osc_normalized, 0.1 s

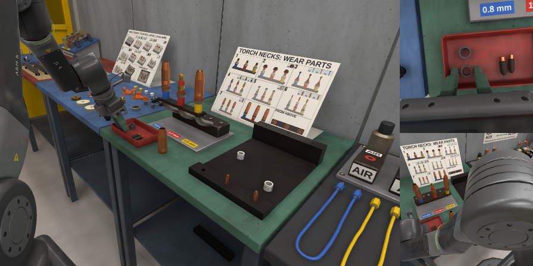R 519 319 20, 37 -5 -93, -13 -99 0, 28. Base. Camera 56 -346 390, 73 52 -45, 60 -80 5

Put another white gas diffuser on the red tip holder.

[0.000, 0.000, 0.000, 0.000, 0.000, 0.000, 0.37, 0.000, 0.000, 0.000]
